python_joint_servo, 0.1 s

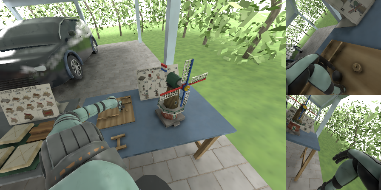R joints -30 58 38 115 127 -65 -16, 330 -438 241, 21 35 -91, 87 35 34, 75, tips 13 -4 105, 18 83 105, 4 83 105. L joints -15 64 2 79 51 -45 62, 314 674 21, -1 0 -100, -67 -74 1, 31, tips 13 -9 105, 13 -67 105, 5 -37 62. Torso joints 251. Base. Head 48 36. Camera 110 65 667, 47 60 -65, 74 -67 -9
right.servo_j([-0.520, 1.007, 0.662, 2.011, 2.225, -1.136, -0.278])
right.gripper.move(0.075)
right.move_thumb(0.013, -0.004, 0.105)
right.move_index(0.018, 0.083, 0.105)
right.move_middle(0.004, 0.083, 0.105)
left.servo_j([-0.259, 1.112, 0.043, 1.380, 0.884, -0.787, 1.081])
left.gripper.move(0.031)
left.move_thumb(0.013, -0.009, 0.105)
left.move_index(0.013, -0.067, 0.105)
left.move_middle(0.005, -0.037, 0.062)
torso.move(0.251)
base.move(0.000, 0.000, 0.000)
head.move(0.838, 0.629)

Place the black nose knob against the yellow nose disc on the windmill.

right.move_index(0.018, 0.082, 0.105)
left.gripper.move(0.025)
left.move_thumb(0.013, -0.014, 0.105)
left.move_index(0.013, -0.062, 0.105)
head.move(0.836, 0.629)
